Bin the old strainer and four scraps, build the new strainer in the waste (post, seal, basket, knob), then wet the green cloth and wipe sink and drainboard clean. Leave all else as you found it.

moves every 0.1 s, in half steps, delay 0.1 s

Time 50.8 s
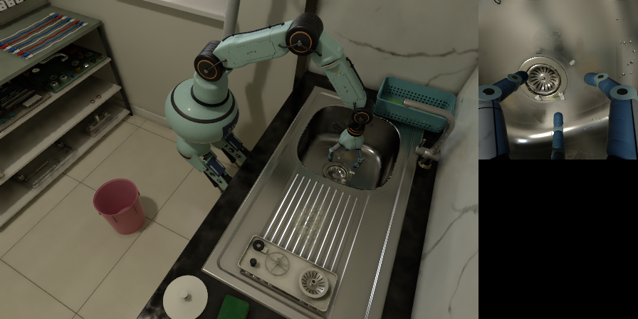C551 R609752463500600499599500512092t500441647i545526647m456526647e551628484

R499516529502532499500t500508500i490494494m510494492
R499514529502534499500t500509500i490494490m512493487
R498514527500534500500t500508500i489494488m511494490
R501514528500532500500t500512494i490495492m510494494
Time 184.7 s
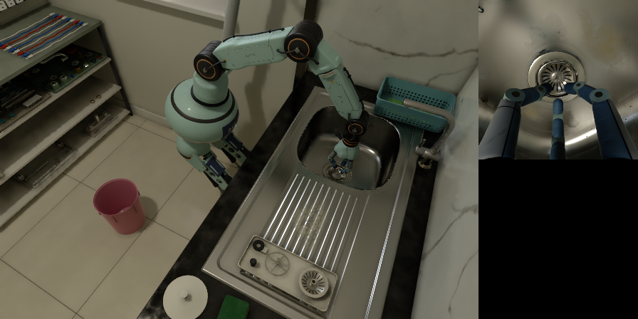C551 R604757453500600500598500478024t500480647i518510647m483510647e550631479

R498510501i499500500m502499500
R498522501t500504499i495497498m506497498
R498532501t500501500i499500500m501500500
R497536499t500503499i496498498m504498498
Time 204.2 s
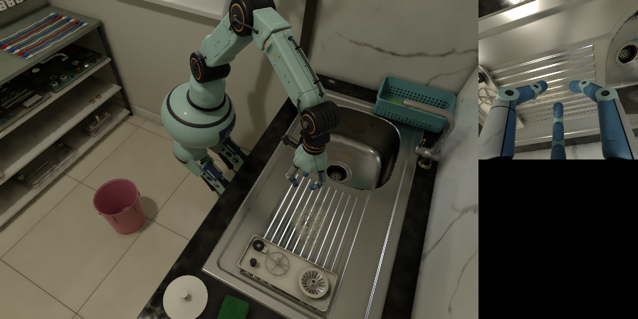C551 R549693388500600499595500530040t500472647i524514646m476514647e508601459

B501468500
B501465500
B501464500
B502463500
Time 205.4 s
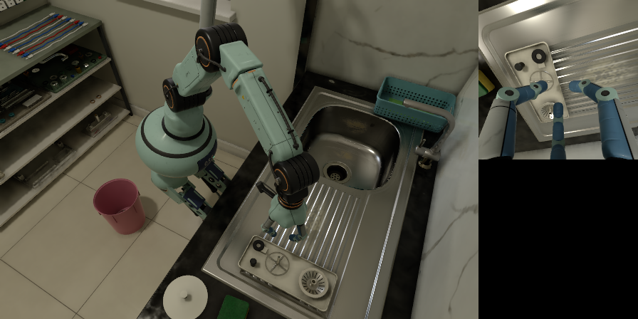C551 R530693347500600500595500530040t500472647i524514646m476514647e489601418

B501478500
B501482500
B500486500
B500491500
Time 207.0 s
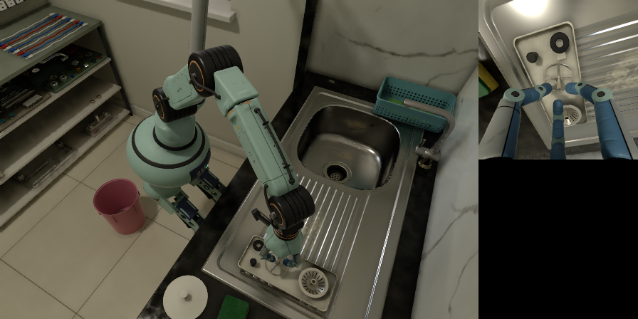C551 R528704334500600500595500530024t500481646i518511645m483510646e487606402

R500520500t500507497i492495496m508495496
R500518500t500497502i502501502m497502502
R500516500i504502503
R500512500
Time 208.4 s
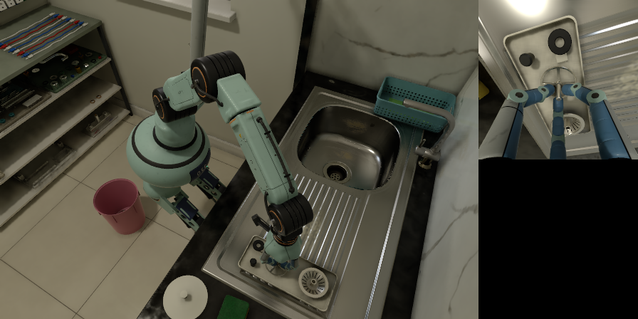C551 R528710334500600500595500530013t500485646i513507647m488507647e488609401

Rt500504500i495497500m505497499
Rt500504500i499500500m505497500
Rt500499500m504498500
Rt500504498i493496497m504498498
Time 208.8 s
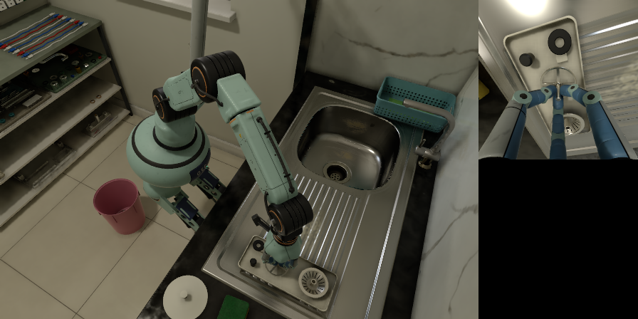C551 R528710334500600500595500530004t500489647i510506648m493504647e488609401

Rt500510494i486491491m510494492
Rt500515492i481488487m515491488
Ri482489488m514492489
Rt500513493i483489489m513493491
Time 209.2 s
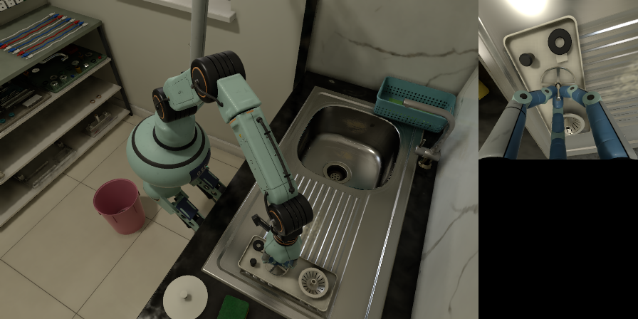C551 R528710334500600500595500530000t500490646i508506646m496502645e488609401

Ri484488489
hold
R500494500
R500488500
R498482501
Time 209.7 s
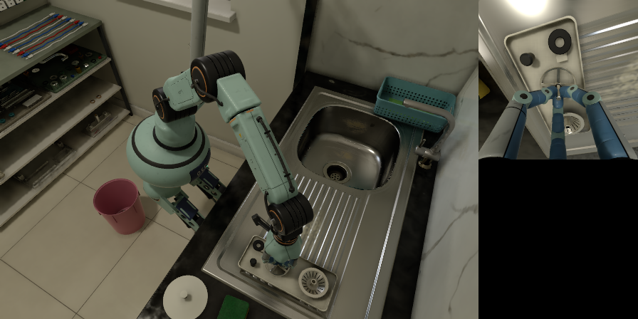C551 R528709334500600500595500530000t500490646i508506646m496502645e488608401

R498478501
R500472500
R502468499i484487489m512494492
R503466501
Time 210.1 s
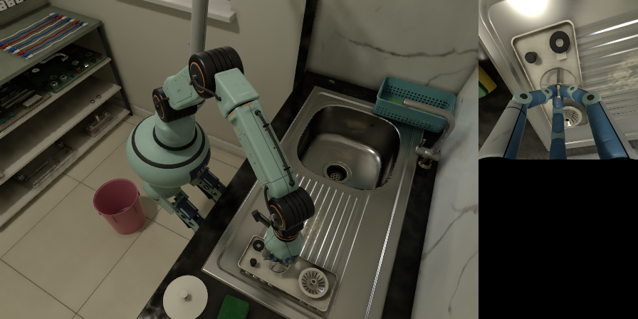C551 R528704334500600500595500530000t500490646i508506646m496502645e487607402

R502466499
R500468500
R497474499i485486488
R499484498
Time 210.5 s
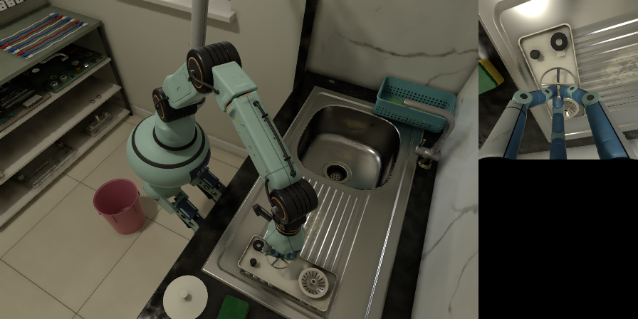C551 R528697334500600500595500530000t500490646i508506647m496502645e486605404

R500492500
hold
hold
hold
R513500520500498500500
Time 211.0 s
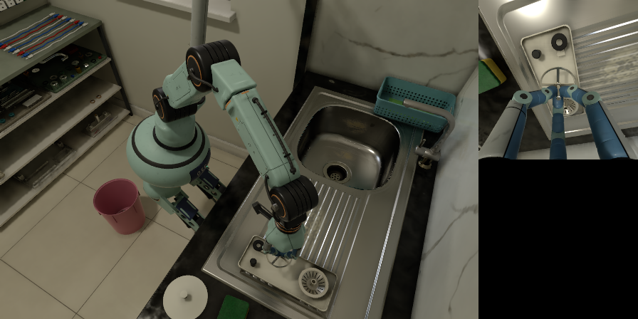C551 R528695334500600500595500530000t500490646i508505647m496502645e486604404

R527502544500496500500
R542502568500494500500
R550502585500494500500t500513493i485485488m512495493
R554502591500494500500
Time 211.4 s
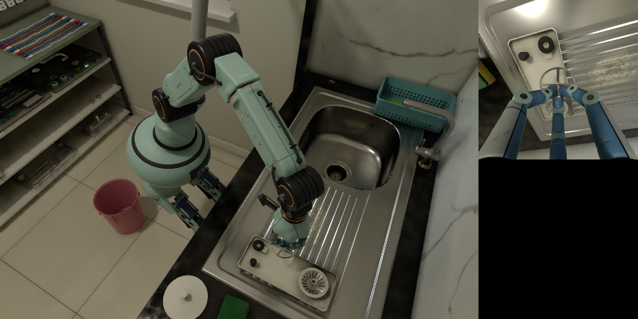C551 R533696343500600500595500532000t500490646i508505647m496502645e487601409

R555502593501494502500t500515492i483484486m514494491
R555500593503494501500t500514492i484484487m512494492
R554500591502494499500i485485488m511495493
R555498590502494499500t500515491i483484486m513494491
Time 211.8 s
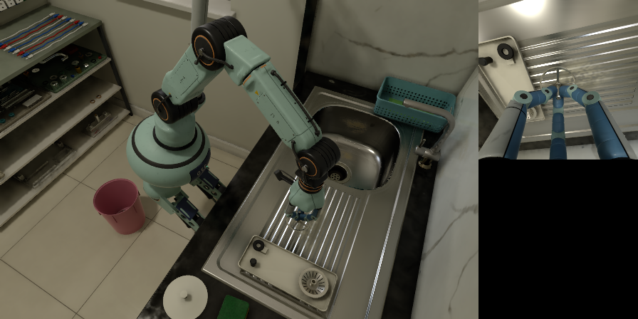C551 R545696363499600500593501537000t500490646i508505647m497502645e489597419

R556500592502494499500t500514492i484485487m511495492
R558500594502492499500t500515491i482483485m513494491
R555502593500492500500t500514493i485485488m510495494
R555502593500494500500t501515492i483483486m512494492
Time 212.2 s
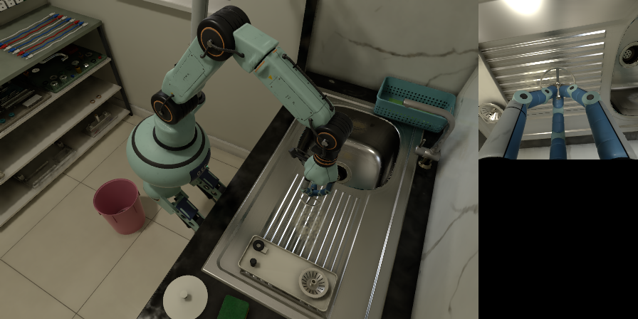C551 R558696384500600500591500541000t500490646i508505647m497502645e492596427

R554502591502494499500t501514492i485484487m510495494
R555504593502494499500t501515492i484484487m511495493
R556504592502494499500t501517490i481483484m513493491
R557504589502494499500t501515491i483484486m511495493
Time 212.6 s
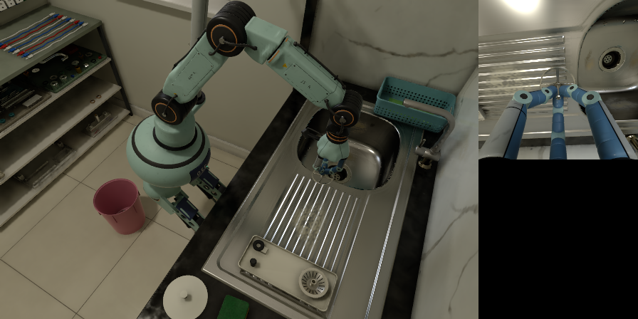C551 R570697404499600499589501546000t500490646i509505647m497502645e497597433

R556504588502492499500t501517490i481483484m513494491
R555504586502492499500t501519489i479481482m515493489
R553506587502494499500t501517490i481482484m513494491
R555520586502494499500t501515491i483483486m510495494
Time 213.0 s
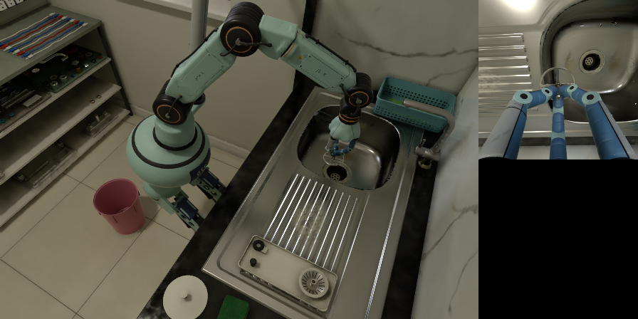C551 R582698424499600500586501550000t500490646i508505647m497502644e504601439

R554538580500494500500t501515491m509496494
R552558569t501517490i481482484m511494492
R547572561t501519488i479481481m514493490
R540582550t501520488i478481481m514492490
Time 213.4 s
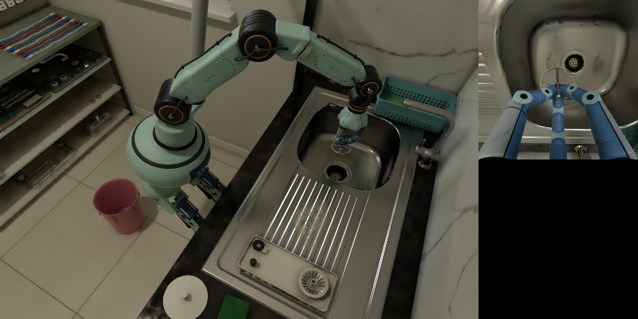C551 R594706442499600499584501554000t500490646i509505647m497502645e515609445

R535586542t501520488i478480480
R530592533t501519488i478481481
R523592526
R516586514
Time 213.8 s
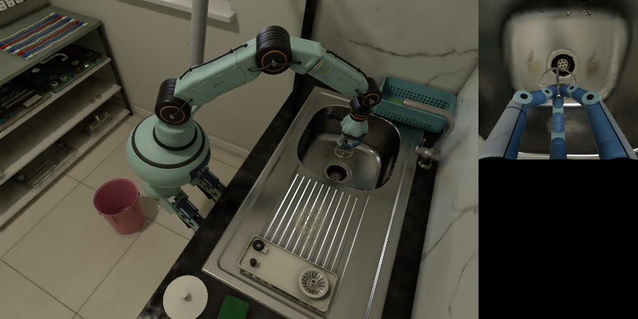C551 R602725452499600500584501554000t500490646i508505647m497501644e525623450

R508580505501500497500
R501578502t501519488m513493491
R498574501
R498560501
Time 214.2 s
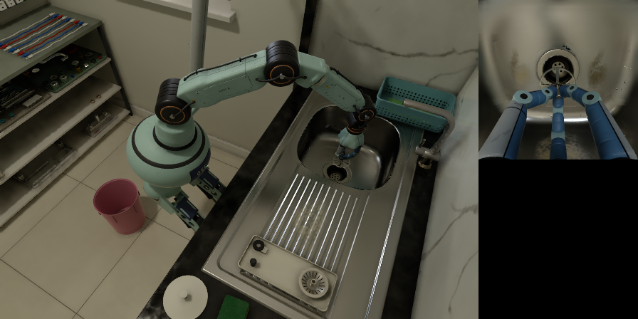C551 R604743454499600500584501554000t500491646i508505647m497501644e531634451

R500542500
R500520500t501517490i481481483m509496494
R500506500t501514492i485483486m505498497
Rt501514492i484483487
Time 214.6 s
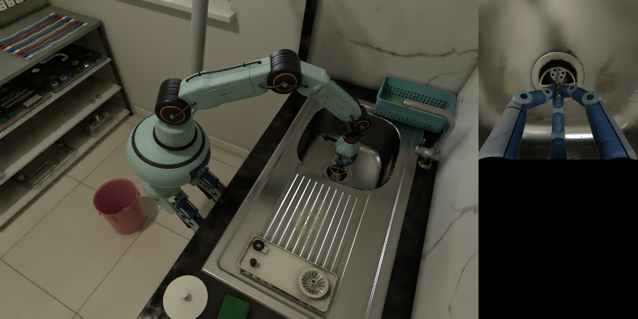C551 R604753454500600500584500554000t500491646i509505647m497501644e533640451

Rt501515491i483483485
Rt501515491
hold
hold
R500502500502500503500
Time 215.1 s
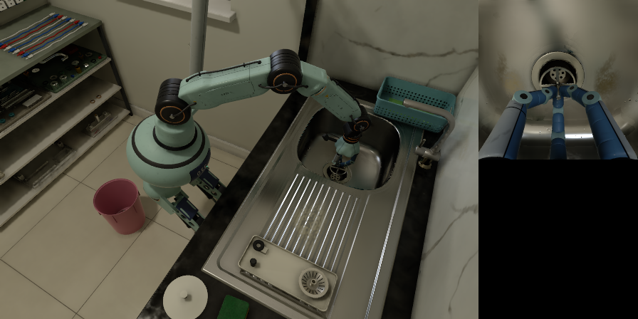C551 R604753454500600500584500554000t500490646i508505646m497502645e533640451

R499506498505500504500
R500510496509500506500t501516491m505498497
R500512496510500508500
R502514496507500507500
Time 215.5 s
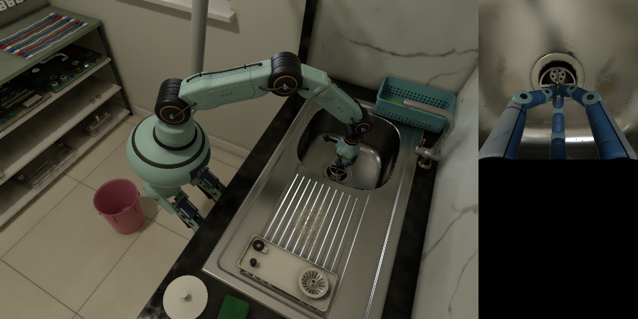C551 R604754454497600503584501554000t500490646i508505646m497502645e534642450

R501514497506500506500
R500512500t501516491i483482485m505498498
R500514500t501516491
R500514500t501516491
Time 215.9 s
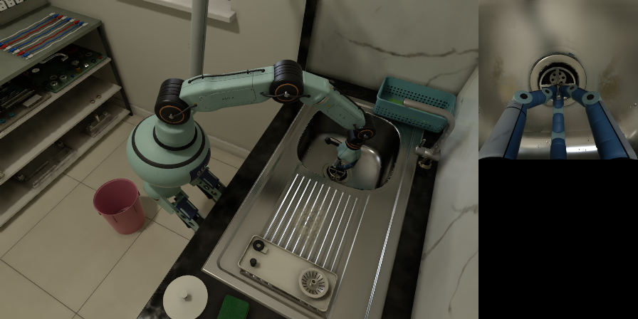C551 R604757454492599508584502554000t500490646i508505647m496502645e536647448

R500514500t501516491
R501514502t501516491
R503514501t501516491
R500512500t501516491m504497497
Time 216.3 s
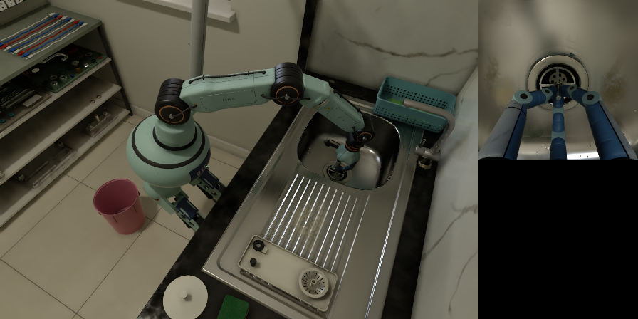C551 R604761454492599508584502554000t500490646i508505647m496502645e536650449

R499506498t501516491
R499502498t501516491
Rt501516491m504498498
Rt501516491
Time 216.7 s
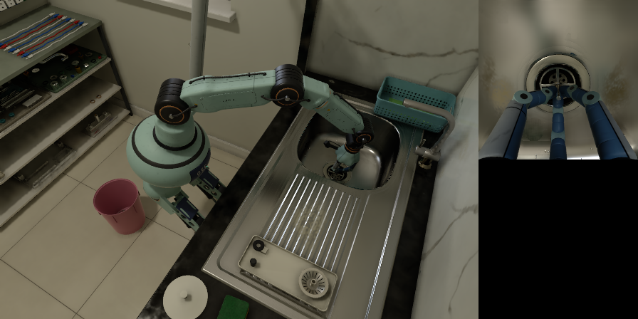C551 R604762453493599508584502554000t500491646i508505646m496502645e537651448

Rt502517490i481481483m507496496
Rt502519488i479480481m510495494
Rt502521487i477479479m512493492
R498502501t502520487i478479480
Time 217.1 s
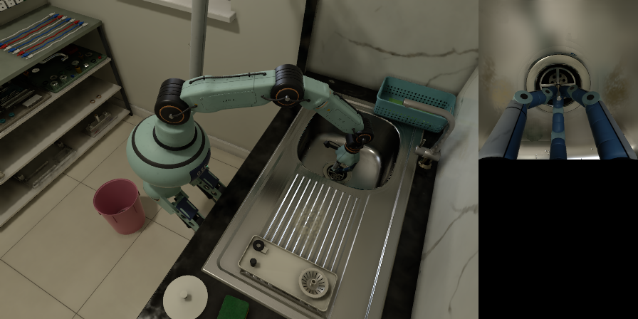C551 R604762453493599508584502554000t500491646i508505646m496502645e537651448

R498504501t502519488m511494493
R500506500t502519488
R500508500t502518489
R498510501t502518489
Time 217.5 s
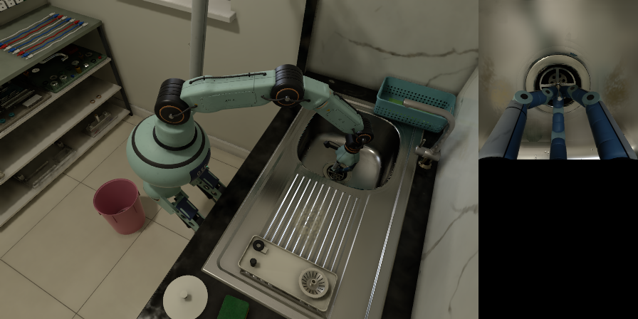C551 R604763454493599508584502554000t500492645i508506647m497502645e537651449

R497510499t502518488
R497510499t502518489
R496512500t502518489i478477479
R496510500t502517489m511494493
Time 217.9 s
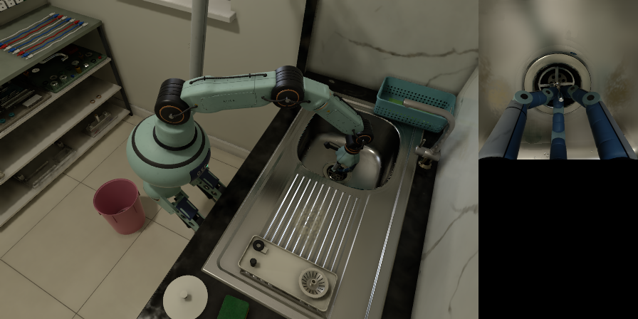C551 R604764454493599508584502554000t500492645i508506647m496502645e537653449

R494508499t502517490
Rt502517490
Rt502516490
Rt502516490
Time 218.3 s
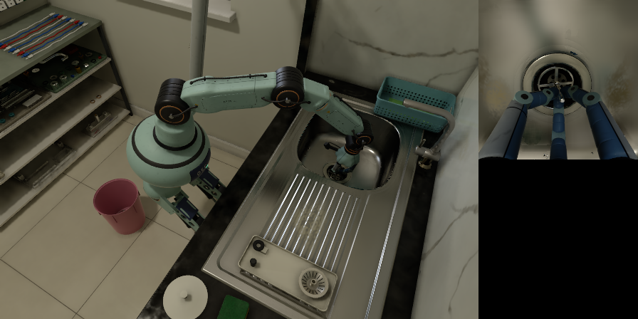C551 R605764454493599508584502554000t500493644i508507647m496503645e537653449

Rt502516490
Rt502516490i478476478
Rt502516490m511494493
R494502499t502516490
R493500500t502516490i478475478
R496500500t502516490
R498500501t502516491
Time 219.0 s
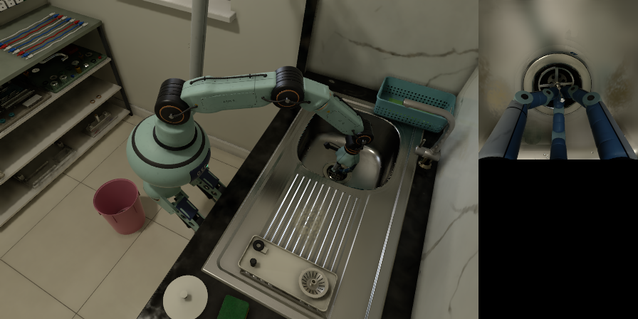C551 R604764454493599508584502554000t500493644i508507647m496503645e537653449

R498502501t502516490
R499504503t502516490
Rt502516490m511495493
R500502500t502516490
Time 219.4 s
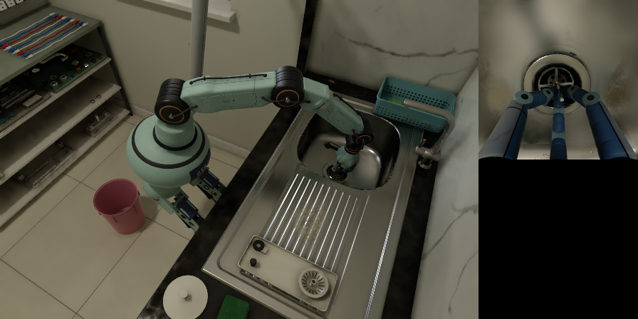C551 R604764454493599508584502554000t500492645i508506647m497503645e537653449

Rt502515491i480479481m508497495
Rt502512493i483483485m504499498
Rt502512493
Rt502514492i482482484
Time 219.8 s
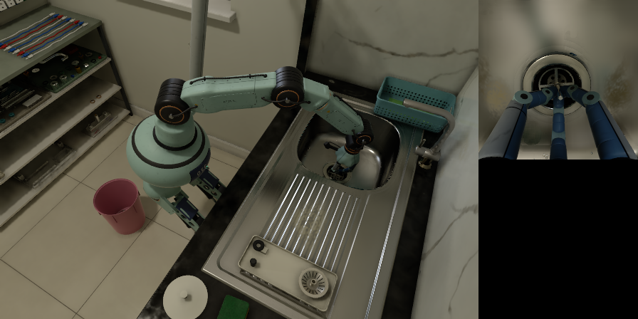C551 R604764454492599508584502554000t500491645i509506647m497503645e537653449

Rt502514493i480481483m504498498
R499500498t502514493
R497502499t502514492
R497504499t502514492
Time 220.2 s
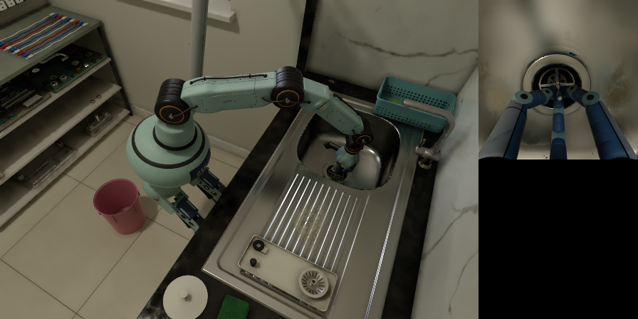C551 R604764454492599508584502554000t500491646i508505647m496503645e537653449

Rt502515491
R499504498t502514491i481482483
R499504498t502514491
Rt502514492
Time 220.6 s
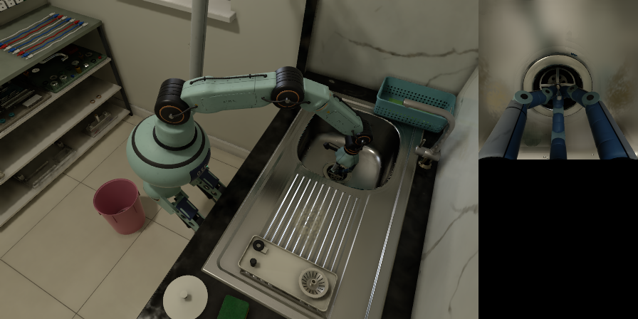C551 R604765454492599508584502554000t500491646i508506647m496503645e537653449

Rt502514492
Rt502514492i482481484
Rt502514492
Rt502514492
Rt502514492
Rt502514492
Rt502514492
R500502500t502514492
Rt502514492
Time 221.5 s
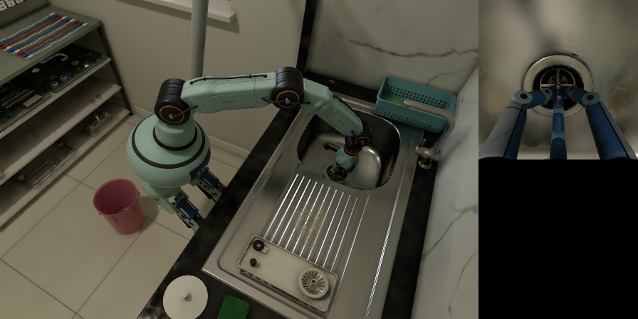C551 R604765454493599508584502554000t500491645i508505646m496502645e537653449

R499504498t502514492
R499504498t502514492
R500504500t502514492
R500504500t502514492
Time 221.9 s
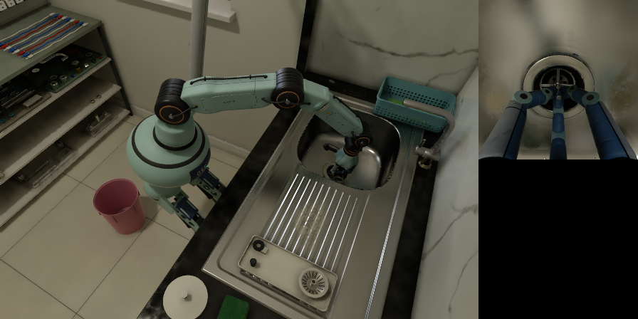C551 R604766453493599508584502554000t500491646i508505646m496502645e537654448

Rt502514492
Rt502514492
Rt502514492
Rt502514492
Rt502514492
Rt502514492
Rt502514492
Rt502514492
R500502500t502514492
R500504500t502514492
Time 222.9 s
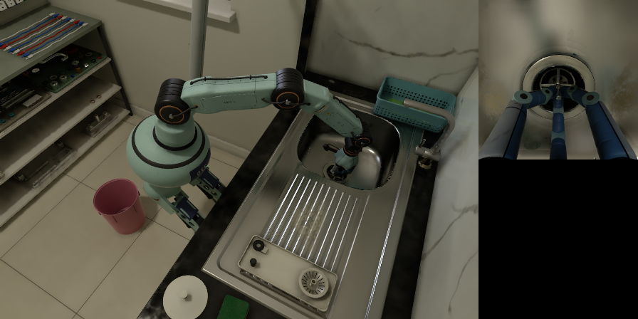C551 R604766453493599508584502554000t500491646i508505646m496502645e537654448

R498504501t502515492
R499504503t502515492
Rt502515492
Rt502515492
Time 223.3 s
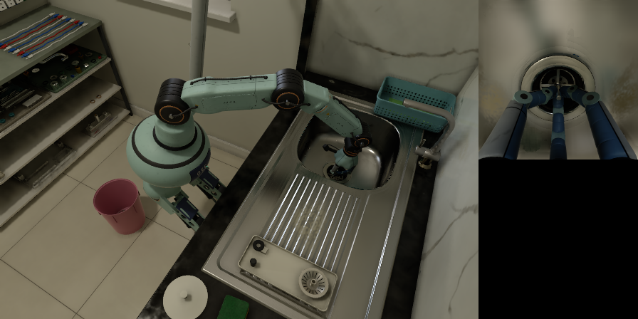C551 R604767454492599508584502554000t500491646i508505646m496502645e537655449

Rt502515492
Rt502515492
Rt502515491
Rt502515491
Rt502515491
Rt502515491
Rt502515491i483481484
R499502498t502515491
R499504498t502515491
R499506498t502515492i483482485
